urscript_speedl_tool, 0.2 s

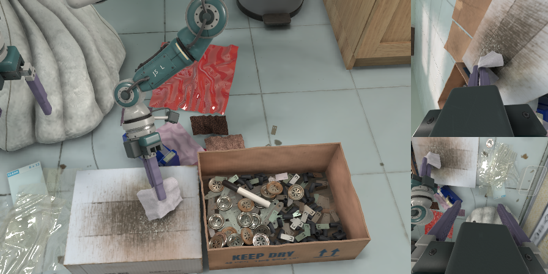R -340 588 449, 0 100 0, -100 0 -6, 80. L -105 811 384, 25 69 -68, -61 66 45, 2. Camera 986, 0 84 55, 100 1 0

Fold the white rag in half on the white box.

speedl(in_tool([0.000, 0.000, 0.000, 0.00, 0.00, 0.00]), a=5) # right
rq_move(0) # right
speedl(in_tool([0.004, -0.023, 0.013, 0.34, 0.34, 0.48]), a=5) # left
rq_move(242) # left
